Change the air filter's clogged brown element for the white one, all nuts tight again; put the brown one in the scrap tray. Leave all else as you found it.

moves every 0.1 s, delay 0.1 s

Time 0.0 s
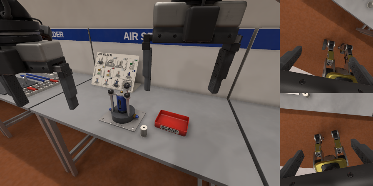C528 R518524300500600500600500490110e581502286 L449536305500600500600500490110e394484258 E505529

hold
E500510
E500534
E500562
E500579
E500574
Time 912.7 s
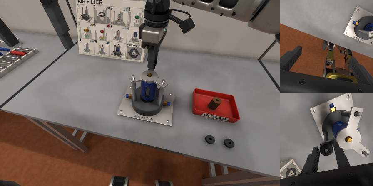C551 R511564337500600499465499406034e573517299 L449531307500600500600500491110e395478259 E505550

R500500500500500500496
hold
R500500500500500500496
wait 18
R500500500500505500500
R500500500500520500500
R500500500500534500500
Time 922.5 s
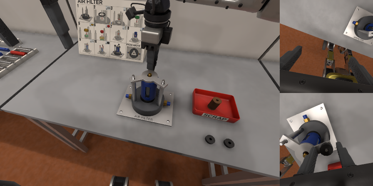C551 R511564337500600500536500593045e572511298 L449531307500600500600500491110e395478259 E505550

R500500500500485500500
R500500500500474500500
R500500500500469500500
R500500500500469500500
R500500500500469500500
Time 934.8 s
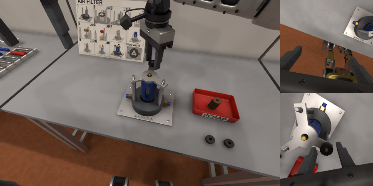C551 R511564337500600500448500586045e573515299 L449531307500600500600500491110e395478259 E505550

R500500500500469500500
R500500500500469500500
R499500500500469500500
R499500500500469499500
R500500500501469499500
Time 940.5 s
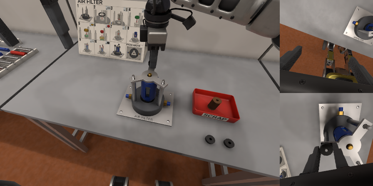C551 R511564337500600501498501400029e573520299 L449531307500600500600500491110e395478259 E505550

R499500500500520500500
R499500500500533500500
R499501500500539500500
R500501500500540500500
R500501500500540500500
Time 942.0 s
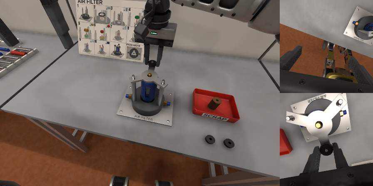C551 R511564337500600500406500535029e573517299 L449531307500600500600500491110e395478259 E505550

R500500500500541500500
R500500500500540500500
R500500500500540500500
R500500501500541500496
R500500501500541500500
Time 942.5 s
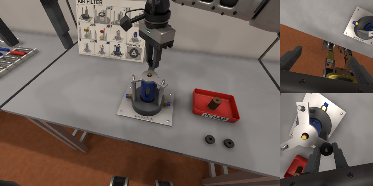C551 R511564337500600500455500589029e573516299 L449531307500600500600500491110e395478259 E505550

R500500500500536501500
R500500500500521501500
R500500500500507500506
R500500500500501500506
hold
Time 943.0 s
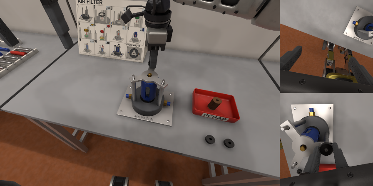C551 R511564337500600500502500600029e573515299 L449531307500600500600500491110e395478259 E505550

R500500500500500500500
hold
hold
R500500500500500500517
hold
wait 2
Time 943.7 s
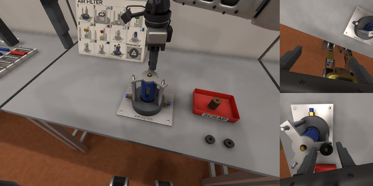C551 R511564337500600500502500600046e573515299 L449531307500600500600500491110e395478259 E505550

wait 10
R500500500500496500500
R500500500500485500500
R500500500500474500500
R500500500500469500500
R500500500500469500500
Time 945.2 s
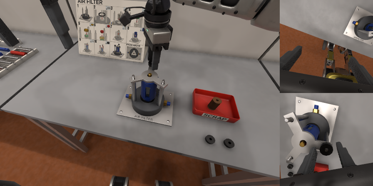C551 R511564337500600500481500598046e573516299 L449531307500600500600500491110e395478259 E505550

R500500500500469500500
R500500500500469500500
R500500500500469499500
R500500500500469499500
R500500500500469500500
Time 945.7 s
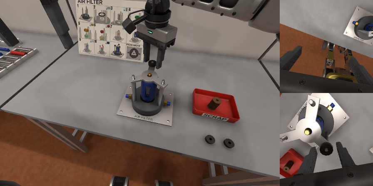C551 R511564337500600500430500572046e572517299 L449531307500600500600500491110e395478259 E505550

R500500500500469500500
R500500500500469500500
R500500500500469500500
R500500500500469500500
R500500500500469500500
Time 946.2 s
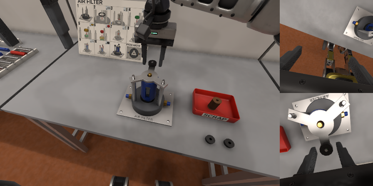C551 R511564337500600500401500516046e572518299 L449531307500600500600500491110e395478259 E505550

R500500500500469500500
R500500500500469500500
R501500500500469500500
R501500500500469500500
R500500500500469500500
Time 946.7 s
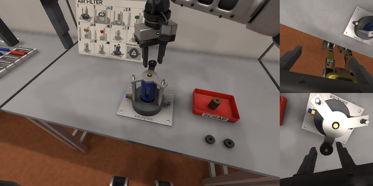C551 R511564337500600500407501464046e572519299 L449531307500600500600500491110e395478259 E505550

R499500500500469500500
R499501500500469500500
R500501500500469500500
R500500500500469500500
R500499500500469500500
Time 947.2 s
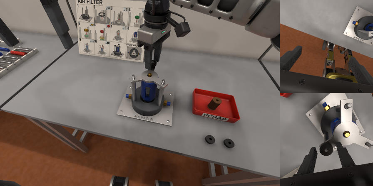C551 R511565337500600500446501416046e572520300 L449531307500600500600500491110e395478259 E505550

R500500500500469500500
R500500500500469500500
R500500500500473500500
R500500500500484500500
hold
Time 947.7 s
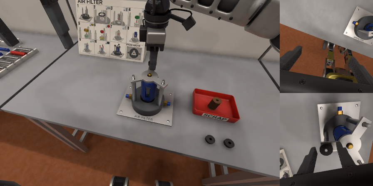C551 R511564337500600501497501400046e573520300 L449531307500600500600500491110e395478259 E505550

hold
hold
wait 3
R500500500500500500496
hold
R500500500500500500496
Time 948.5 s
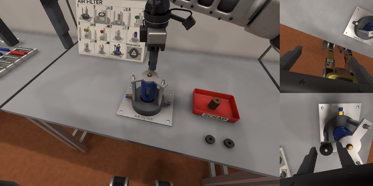C551 R511564337500600501498501400046e573520300 L449531307500600500600500491110e395478259 E505550

hold
R500500500500500500496
hold
R500500500500500500496
hold
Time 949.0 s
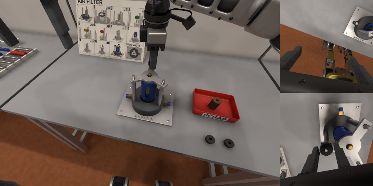C551 R511564337500600501498501400034e573520300 L449531307500600500600500491110e395478259 E505550

R500500500500500500496
hold
hold
hold
R500500500500500500496
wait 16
R500500500500505500500
R500500500500520500500
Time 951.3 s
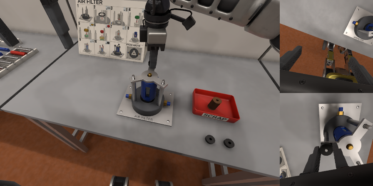C551 R511564337500600501498501400029e573520300 L449531307500600500600500491110e395478259 E505550

R500500500500533500500
R500500500500539500506
R500500500500541500500
R500500500500541500500
R500500500500538500506
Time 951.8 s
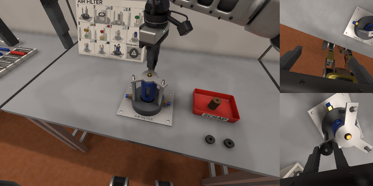C551 R511565337500600500446500416030e572520300 L449531307500600500600500491110e395478259 E505550

R500500500500528500500
R500500500500518500506
R500500500500514500506
R500500500500513500506
R500500500500514500500
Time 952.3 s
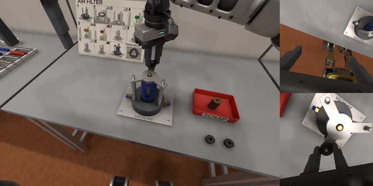C551 R511565337500600500414500448028e572519300 L449531307500600500600500491110e395478259 E505550

R500500500500515500500
R500500500500515500500
R500500500500514500500
R500500500500514500500
R500500500500514500506
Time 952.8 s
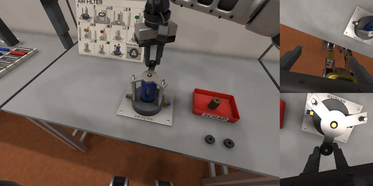C551 R511565337500600500404500473029e572519299 L449531307500600500600500491110e395478259 E505550

R500500500500514500500
R500500500500514500500
R500500500500514500500
R500500500500514500500
R500500500500514500500
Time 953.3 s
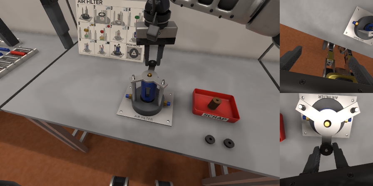C551 R511565337500600500400500498030e572519299 L449531307500600500600500491110e395478259 E505550

R500500500500513500500
R500500500500513500500
R500500500500517500506
R500500500500526500506
R500500500500535500500
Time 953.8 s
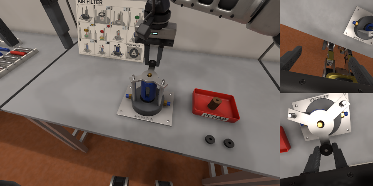C551 R511565337500600500403500525028e572518299 L449531307500600500600500491110e395478259 E505550

R500500500500541500500
R501500500500542500500
R500500500500541500506
R500500500500537500500
R500500500500527500506
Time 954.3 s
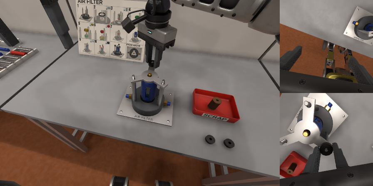C551 R512565337500600500442500582029e573518299 L449531307500600500600500491110e395478259 E505550

R500500500500518500506
R500500500500515500500
R500500500500515500500
R500500500500514500500
R500500500500514500500
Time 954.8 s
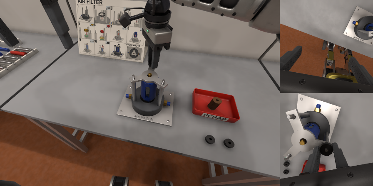C551 R511565337500600500475500597029e573517299 L449531307500600500600500491110e395478259 E505550

R500500500500514500500
R500500500500514500506
R500500500500512500500
R500500500500507500500
hold
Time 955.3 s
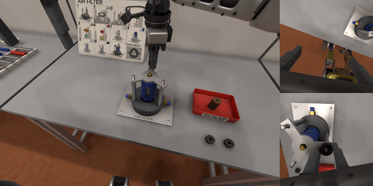C551 R511565337500600500499500600029e573517299 L449531307500600500600500491110e395478259 E505550

hold
R500500500500500500506
hold
hold
R500500500500500500516
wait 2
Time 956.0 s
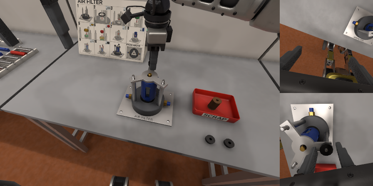C551 R511565337500600500502500600045e573517299 L449531307500600500600500491110e395478259 E505550

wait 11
R500500500500496500500
R500500500500485500500
R500500500500474500500
R500500500500469500500
R500500500500469500500
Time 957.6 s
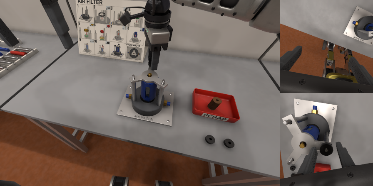C551 R511565337500600500481500598045e573517299 L449531307500600500600500491110e395478259 E505550

R500500500500469500500
R500500500500469500500
R500500500500469500500
R500500500500469500500
R499500500500469500500
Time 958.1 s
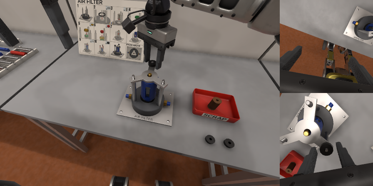C551 R512565337500600500430500571045e573518299 L449531307500600500600500491110e395478259 E505550

R499500500500469500500
R500500500500469500500
R501500500500469500500
R500500500501469500500
R500500500501469500500
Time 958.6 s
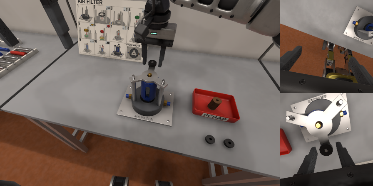C551 R511565337500600500402500521045e572519299 L449531307500600500600500491110e395478259 E505550

R500500500500469499500
R500500500500469499500
R500500500500469500500
R500500500500469500500
R500500500500469500500
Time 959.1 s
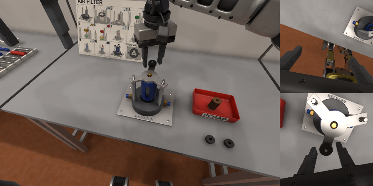C551 R511565337500600501407501464045e572519299 L449531307500600500600500491110e395478259 E505550

R500500500500469500500
R500500501500469500500
R500500501500469500500
R500500500500469500500
R500500500500469500500
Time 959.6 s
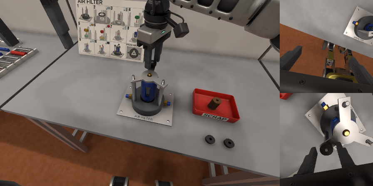C551 R511565337500600501442501419045e572520300 L449531307500600500600500491110e395478259 E505550

R500500500500469500500
R500500500500469500500
R500500500500472500500
R500500500500484500500
hold
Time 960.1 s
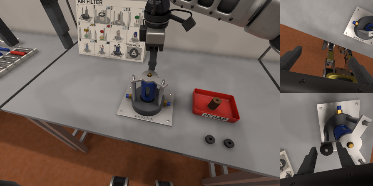C551 R511565337500600501490501401045e573521300 L449531307500600500600500491110e395478259 E505550

hold
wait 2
R500500499
hold
R500500500
hold
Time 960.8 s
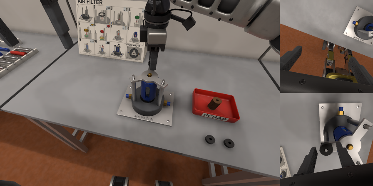C551 R511565337500600501498501400045e573521300 L449531307500600500600500491110e395478259 E505550

hold
R500500500500500500496
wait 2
R500500500500500500496
hold
R500500500500500500496
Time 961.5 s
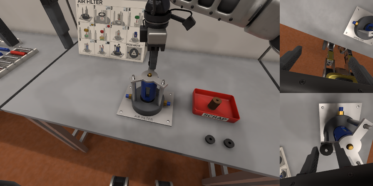C551 R511565337500600501498501400037e573521300 L449531307500600500600500491110e395478259 E505550

hold
R500500500500500500496
hold
R500500500500500500496
hold
R500500500500500500496
hold
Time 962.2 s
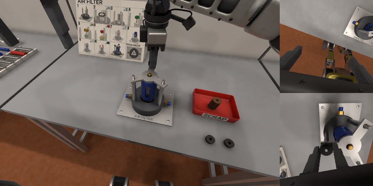C551 R511565337500600501498501400029e573521300 L449531307500600500600500491110e395478259 E505550

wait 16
R500500500500505500500
R500500500500520500500
R500500500500533500500
R500500500500539500500
R500500500500540500496
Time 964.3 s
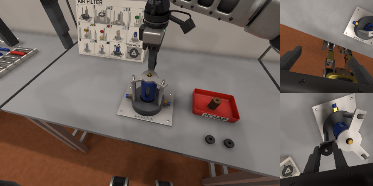C551 R511565337500600501465501406029e573521300 L449531307500600500600500491110e395478259 E505550

R500500500500541500500
R500500500500538500500
R500500500500528500496
R500500500500518500506
R500500500500514500506
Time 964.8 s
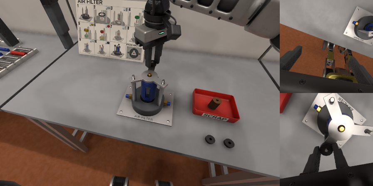C551 R511565337500600500417500444029e572520300 L449531307500600500600500491110e395478259 E505550

R500500500500513500506
R500500500500513500506
R500500500500514500500
R500500500500515500500
R500500500500515500500
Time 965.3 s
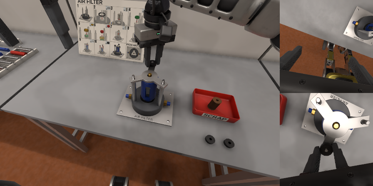C551 R511565337500600500406500465029e572520300 L449531307500600500600500491110e395478259 E505550

R500500500500515500500
R500500500500514500506
R500500500500514500500
R500500500500514500500
R500500500500514500500
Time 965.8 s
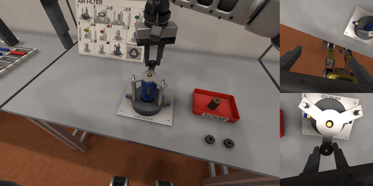C551 R511565337500600500400500490030e572519300 L449531307500600500600500491110e395478259 E505550

R500500500500514500500
R500500500500514500500
R500500500500513500500
R500500500500513500500
R500500500500517500506
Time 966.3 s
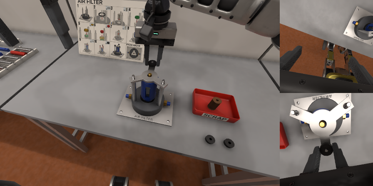C551 R511565337500600500401500515029e572519300 L449531307500600500600500491110e395478259 E505550

R500500500500526500500
R500500500500535500506
R500500500500540500500
R500500500500542500506
R500500500500542500500
